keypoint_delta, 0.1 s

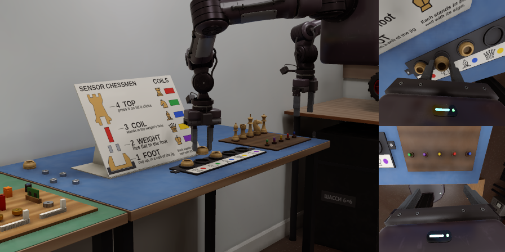R 418 304 1984, 0 100 0, 58 0 82, 110. L 41 378 1710, 0 100 0, 94 0 35, 38. Base. Camera 429, 0 18 98, 100 0 0

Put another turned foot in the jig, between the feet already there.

R500500500 L501508501491499498510499505 B500500500
